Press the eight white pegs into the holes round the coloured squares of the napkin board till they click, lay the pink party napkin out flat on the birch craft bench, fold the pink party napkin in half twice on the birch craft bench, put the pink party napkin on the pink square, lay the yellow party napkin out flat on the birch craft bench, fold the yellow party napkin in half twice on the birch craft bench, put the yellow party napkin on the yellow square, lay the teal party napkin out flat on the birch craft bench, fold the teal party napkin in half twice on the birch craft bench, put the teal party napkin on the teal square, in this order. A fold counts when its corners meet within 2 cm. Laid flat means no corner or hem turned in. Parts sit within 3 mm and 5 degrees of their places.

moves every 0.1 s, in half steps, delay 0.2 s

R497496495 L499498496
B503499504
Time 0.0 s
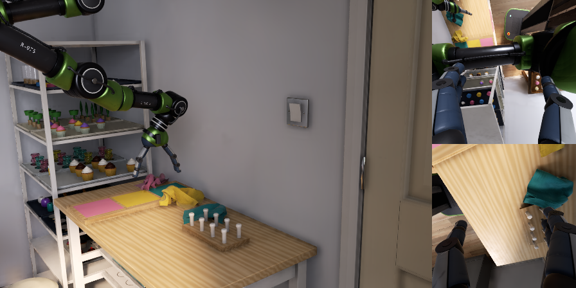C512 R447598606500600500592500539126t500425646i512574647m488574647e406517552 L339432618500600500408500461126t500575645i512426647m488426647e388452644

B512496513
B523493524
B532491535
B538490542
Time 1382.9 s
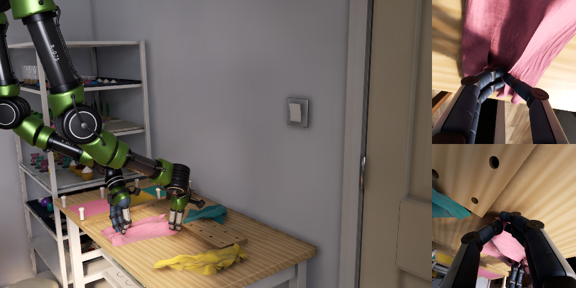C512 R464643590484596521479518404000t500496645i512500645m488502647e410542522 L417644590501600500569500428000t500507645i512495647m488495647e331544600

L502484500
L502484500
L502484500
L500486500
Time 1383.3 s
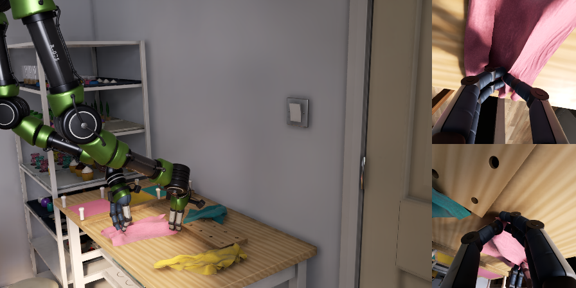C512 R464643590484596521479518404000t500496645i512500645m488502647e410542522 L418642590500600500569500428000t500507645i512495647m488495647e330544600

L502486500
L502484500
L502484502
L502484502
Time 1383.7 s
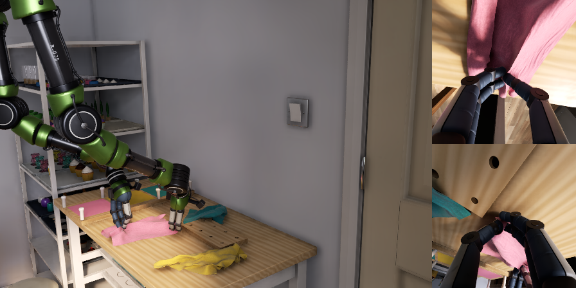C512 R464643590484596521479518404000t500496645i512500645m488502647e410542522 L418639590500600500569500427000t500507645i512495647m488495647e329544600

L502484500
L502484500
L502486500
L504486501
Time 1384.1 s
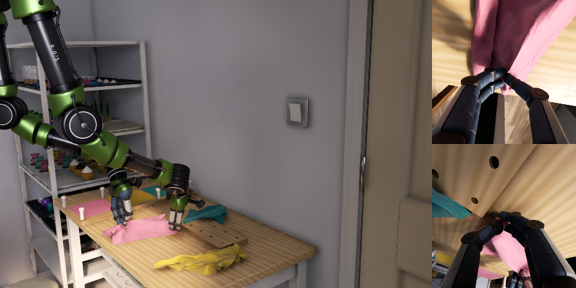C512 R464643590484596521479518404000t500496645i512500645m488502647e410542522 L419637591500600500569500427000t500507645i512495647m488495647e328544600

L504486501
L502484500
L502484500
L502484500
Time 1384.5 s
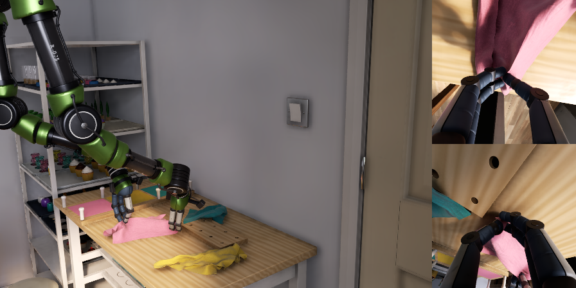C512 R464643590484596521479518404000t500496645i512500645m488502647e410542522 L420635591501600500569500427000t500507645i512495647m488495647e328544600

L502484500
L502486500
L502484502
L502484502
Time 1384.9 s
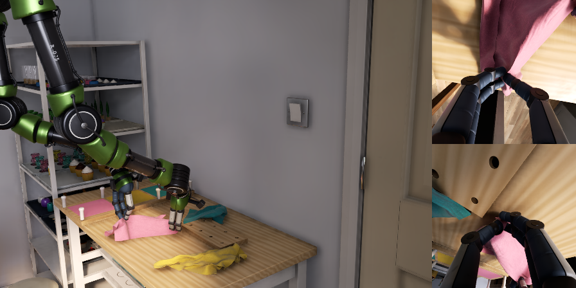C512 R464643590484596521479518404000t500496645i512500645m488502647e410542522 L420632591501600500569500427000t500507645i512495647m488495647e328544600

L502484502
L500484500
L502484500
L502484500
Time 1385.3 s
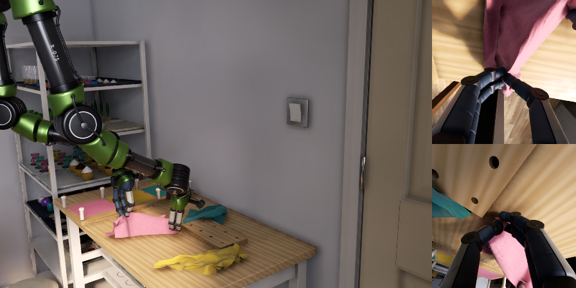C512 R464643590484596521479518404000t500496645i512500645m488502647e410542522 L421630592501600500569500428000t500506645i512495647m488495647e327544600

L502484502
L502484502
L502484502
L502484500
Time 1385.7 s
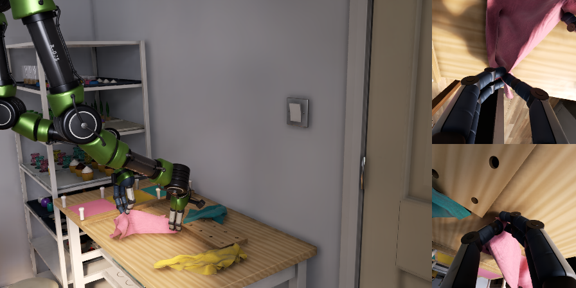C512 R464643590484596521479518404000t500496645i512500645m488502647e410542522 L421627592501600500569500427000t500506645i512495647m488495647e327544600

L502484500
L502486500
hold
hold
